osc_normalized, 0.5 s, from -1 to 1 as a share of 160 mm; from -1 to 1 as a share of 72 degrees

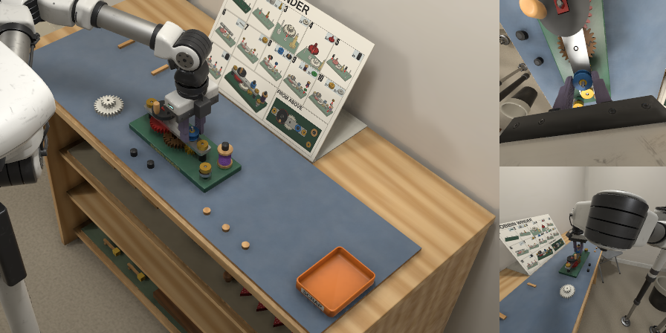R 640 -48 83, 0 0 -100, 100 -6 0, 31. Base. Camera -184 -929 1235, 53 45 -72, 69 -72 5

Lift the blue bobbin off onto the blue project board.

[0.001, 0.000, 0.052, 0.000, 0.000, 0.000, 0.50, 0.000, 0.000, 0.000]
